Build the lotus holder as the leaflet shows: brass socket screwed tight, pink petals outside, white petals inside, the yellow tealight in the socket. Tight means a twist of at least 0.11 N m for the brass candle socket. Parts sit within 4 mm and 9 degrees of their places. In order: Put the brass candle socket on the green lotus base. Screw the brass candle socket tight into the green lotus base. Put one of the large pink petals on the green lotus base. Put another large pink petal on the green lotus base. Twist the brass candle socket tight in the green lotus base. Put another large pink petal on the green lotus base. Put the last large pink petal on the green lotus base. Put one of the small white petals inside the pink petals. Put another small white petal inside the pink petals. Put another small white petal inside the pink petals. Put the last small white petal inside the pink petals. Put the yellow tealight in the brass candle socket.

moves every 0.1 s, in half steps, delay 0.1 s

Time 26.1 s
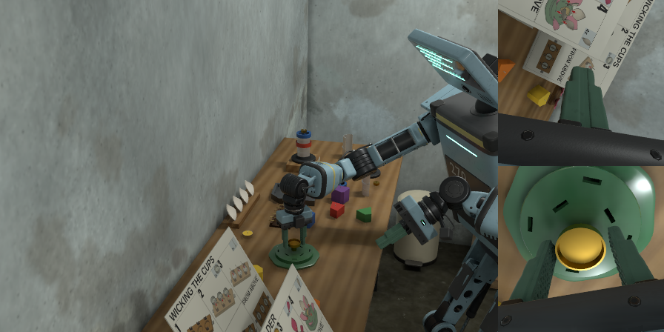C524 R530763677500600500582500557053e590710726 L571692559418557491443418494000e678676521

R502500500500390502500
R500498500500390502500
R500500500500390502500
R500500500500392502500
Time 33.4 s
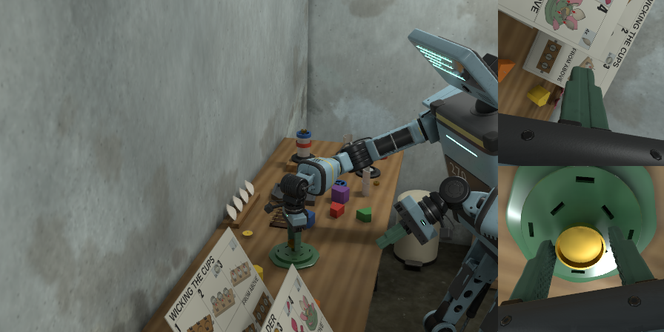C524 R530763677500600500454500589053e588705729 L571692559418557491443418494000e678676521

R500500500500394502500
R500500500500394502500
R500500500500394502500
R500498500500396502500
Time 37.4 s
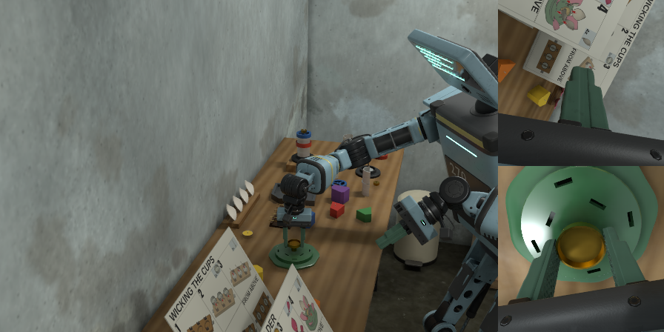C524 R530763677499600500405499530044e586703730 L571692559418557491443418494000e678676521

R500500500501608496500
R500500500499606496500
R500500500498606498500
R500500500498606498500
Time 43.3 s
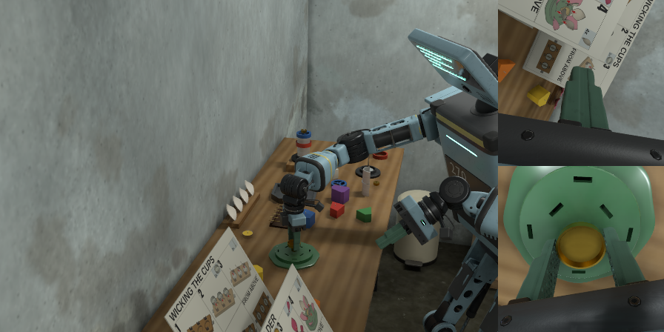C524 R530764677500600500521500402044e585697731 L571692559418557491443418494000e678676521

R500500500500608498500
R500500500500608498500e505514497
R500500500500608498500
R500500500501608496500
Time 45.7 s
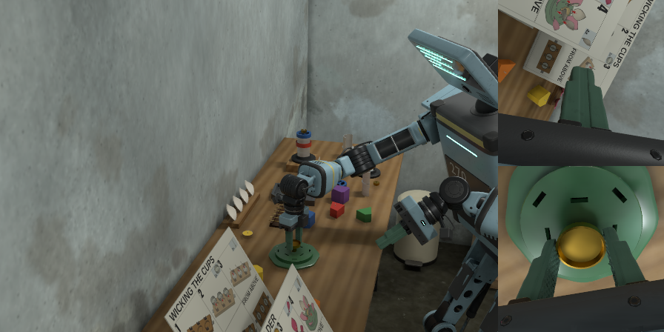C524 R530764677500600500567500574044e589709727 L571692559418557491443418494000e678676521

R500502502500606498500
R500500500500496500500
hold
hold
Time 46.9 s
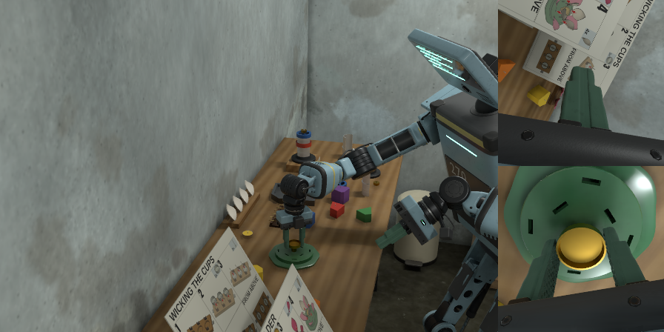C524 R530764677499600500595501532044e590711726 L571692559418557491443418494000e678676521

hold
R500500498500502500516
hold
hold
hold
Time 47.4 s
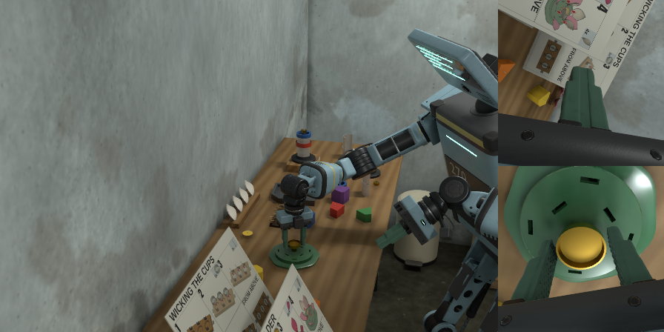C524 R530764677499600500595501532060e590711726 L571692559418557491443418494000e678676521

R500498502
R500486500
R500466500
R500442502498494502500
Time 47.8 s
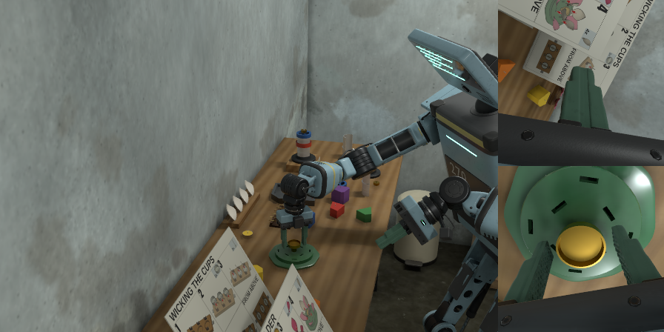C524 R530761677499600500595501531060e589710727 L571692559418557491443418494000e678676521

R497428503497484505500
R493442505496466509500
R493466505493450515470
R490476506490440518500
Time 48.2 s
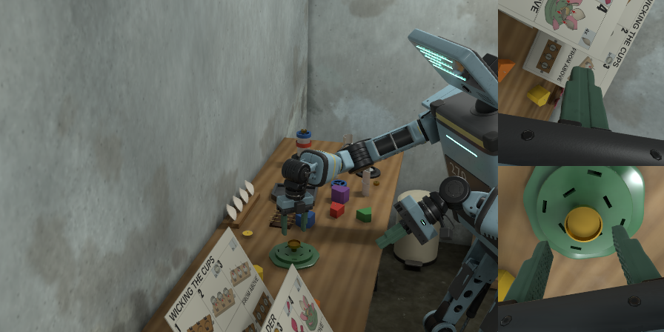C524 R529749677494600496587507548060e588706733 L571692559418557491443418494000e678676521

R492476509492438519500
R492474509491438521500
R492474507493438523500
R490474506495440523500
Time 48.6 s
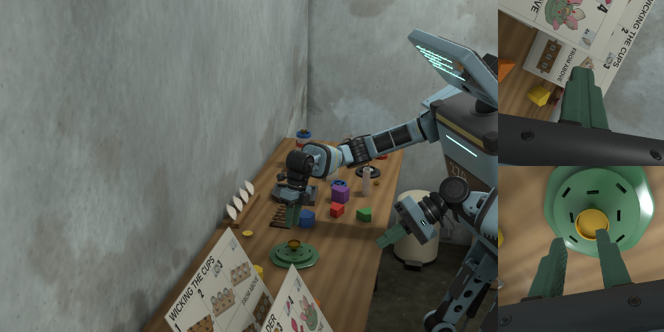C524 R527744679484598485554521581030e589706743 L571692559418557491443418494000e678676521

R490474506497440524500e509500535
R492474507498442528500
R492474507500442531500
R492474507500442531500
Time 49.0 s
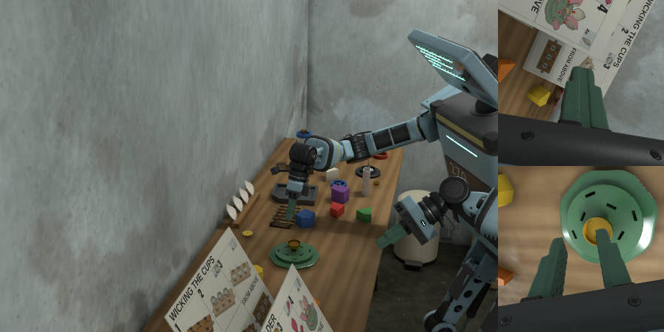C524 R525737680474592473502529596030e591705751 L571692559418557491443418494000e678676521

R492474507500444529500
R493478505500452527500
R495480503499462522500
R497488503501474515500
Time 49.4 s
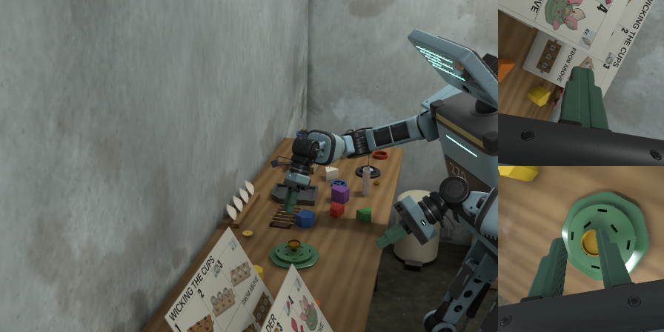C524 R524733681469587463466526590030e593704757 L571692559418557491443418494000e678676521

R498492502500484508500
hold
R500500500500498502500
R500500500
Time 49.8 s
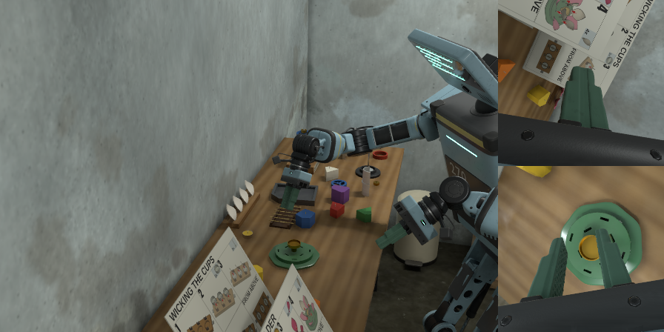C524 R524731682468586460455524586030e593704758 L571692559418557491443418494000e678676521

hold
hold
B502502499
B506507496
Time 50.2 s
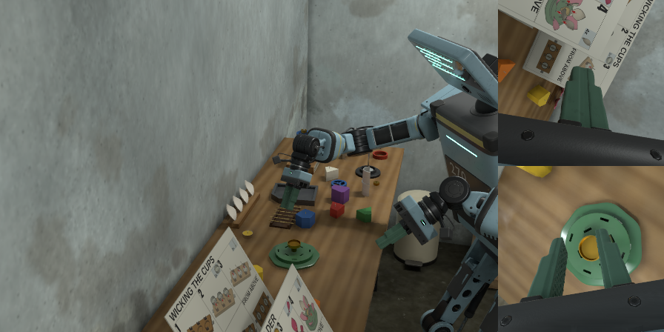C524 R524731682467585460455524586030e593704758 L571692559418557491443418494000e678676520

B510512493
B514517490
B517521487
B520524485
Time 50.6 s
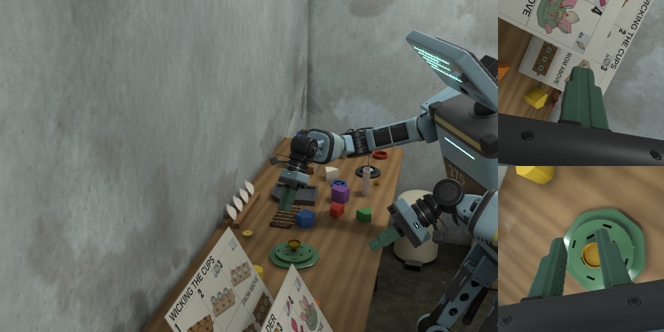C524 R520731678466586461458524587030e592704753 L564692554418557494443418495000e670676513

B524527483
B526531481
B528533479
B530535479
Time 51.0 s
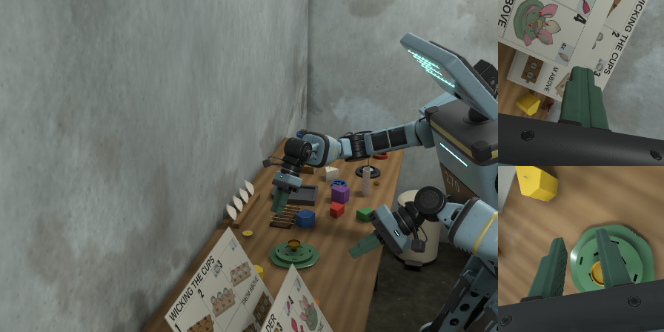C524 R512731673464586463463524590030e589704743 L549692546418557498443418499000e653676499

B531536478
B531536477
B531536477
B531536478
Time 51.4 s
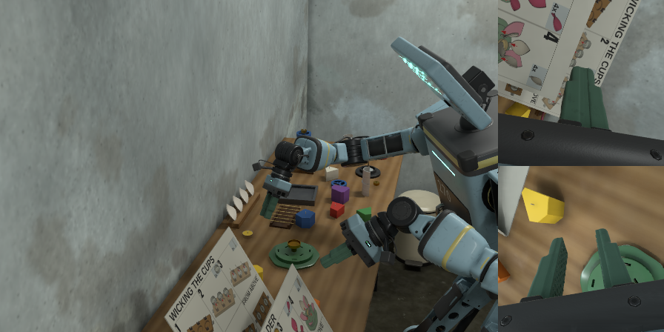C524 R503731667462586465469524592030e584704731 L531692538418557504443418502000e631676484

B530535479
B527532480
B525529482
B523526484
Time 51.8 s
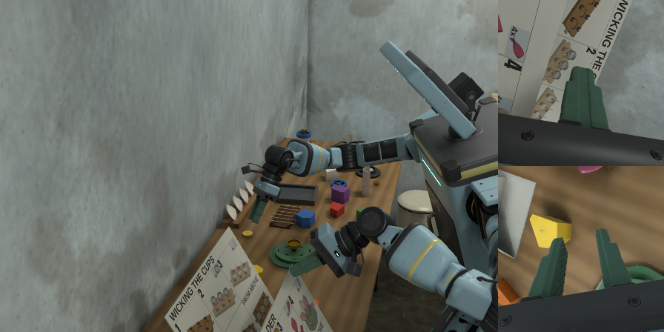C524 R493731661460586468475523594030e579704721 L512692530419557509443418506000e611676471

B520523486
B516519488
B512515491
B508510494
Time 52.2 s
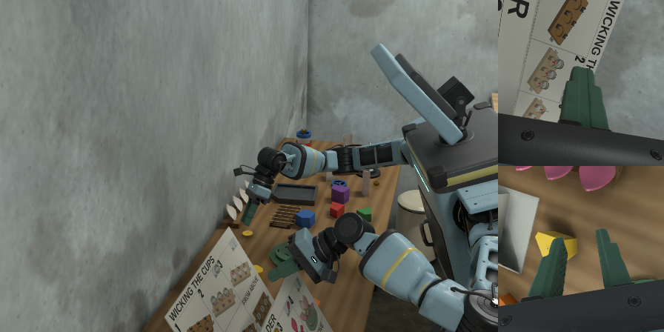C524 R488732658459586469478523595030e575704715 L504692527419557512443418508000e598676464

B504506497
hold
hold
hold
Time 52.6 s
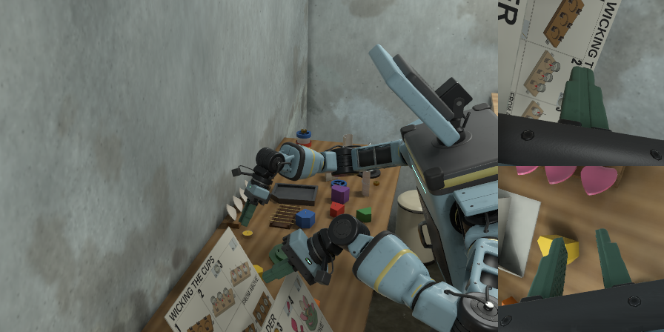C524 R488731658458586469478523595030e575704714 L502692527419557512443418508000e596676463

hold
hold
R498502500502496504500
R498504502504490508500
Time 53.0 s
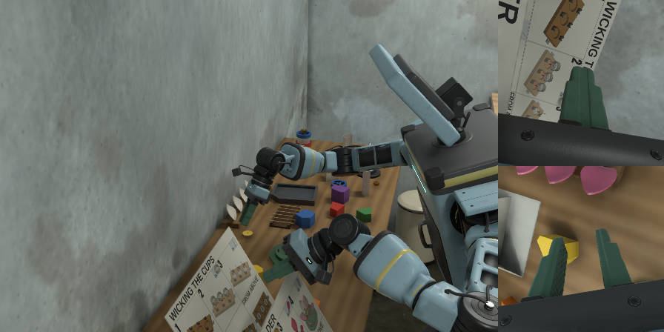C524 R488732658458585469477523595030e575704714 L502692527419557512443418508000e596676463

R498508506509482516500
R496512508511472524500
R494518508515462529500
R492518510518456535500
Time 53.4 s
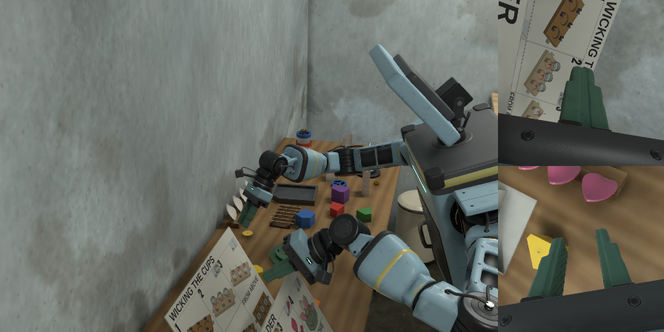C524 R487734659451581467456510589030e578705717 L502692527419557512443418508000e596676463

R494520510520454539500
R495520512522454539500
R493520512524454541500
R493520512526456543500
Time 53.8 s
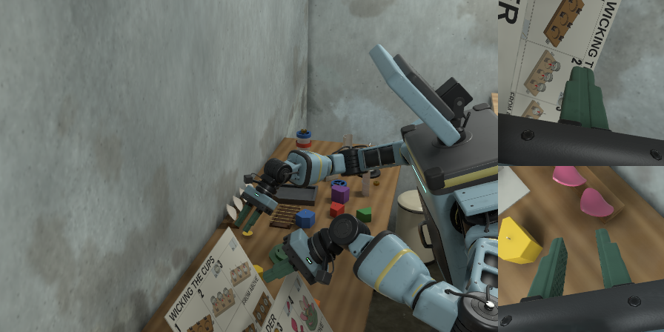C524 R485738662442571460429479567030e584707722 L502692527419557512443418508000e596676463

R495522512528460543500
R494520510528460545500
R493518512528462545500
R492520510526464543500
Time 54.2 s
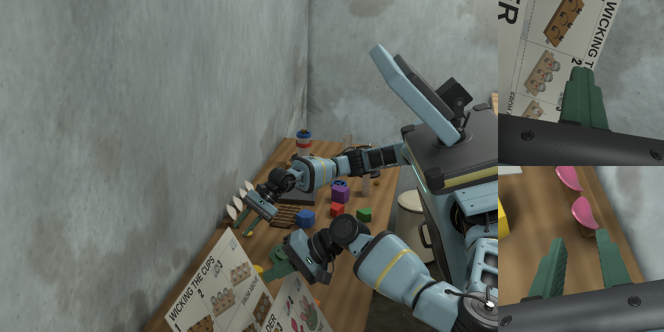C524 R484743664433559454425444536030e589709725 L502692527419557512443418508000e596676463

R486526505524470535500
R482532497517480525500
R479532487509488516500
R481526485
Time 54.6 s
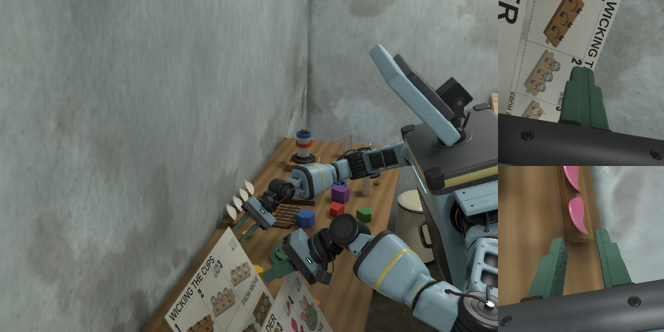C524 R480750663431551449434426516030e589711723 L502692527419557512443418508000e596676463

R488514491
hold
R500502502
hold
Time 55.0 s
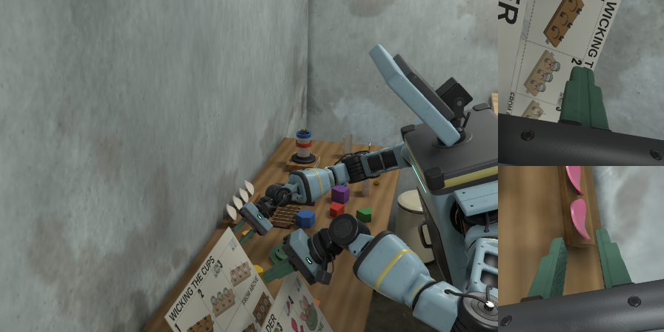C524 R479751662431551449434426516030e588712721 L502692527419557512443418508000e596676463

R500502500
R492508492
R481516483500498498500
R471526471502496498500
